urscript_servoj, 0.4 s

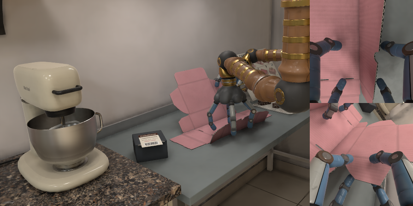R joints -102 -28 96 84 86 -75 0, 629 -203 987, 18 83 -52, 98 -15 9, 60, tips 0 -40 179, 40 0 179, 0 40 179, -40 0 179. L joints -5 -5 -25 107 -1 -106 69, 421 16 900, -6 1 -100, -78 -62 4, 129, tips 0 75 179, 75 0 179, 0 -74 179, -74 0 179. Torso joints 606. Base. Camera -216 995 1351, 73 -63 -27, -67 -74 -8
servoj([-1.7757, -0.4929, 1.6741, 1.4693, 1.4997, -1.3129, 0.0051]) # right
rq_move(177) # right
set_thumb([0.000, -0.040, 0.179]) # right
set_index([0.040, 0.000, 0.179]) # right
set_middle([0.000, 0.040, 0.179]) # right
set_ring([-0.040, 0.000, 0.179]) # right
servoj([-0.0938, -0.0798, -0.4426, 1.8616, -0.0109, -1.8469, 1.2058]) # left
rq_move(86) # left
set_thumb([0.000, 0.075, 0.179]) # left
set_index([0.075, 0.000, 0.179]) # left
set_middle([0.000, -0.074, 0.179]) # left
set_ring([-0.074, 0.000, 0.179]) # left
set_torso([0.606])
set_base([0.000, 0.000, 0.0000])

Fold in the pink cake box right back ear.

servoj([-1.7786, -0.4937, 1.6758, 1.4659, 1.5015, -1.3126, 0.0034]) # right
set_index([0.039, 0.000, 0.179]) # right
set_middle([0.001, 0.039, 0.179]) # right
servoj([-0.0905, -0.0807, -0.4372, 1.8127, -0.0056, -1.7982, 1.1976]) # left
set_thumb([0.000, 0.074, 0.179]) # left
set_index([0.074, 0.000, 0.179]) # left
set_base([0.000, 0.000, -0.0001])
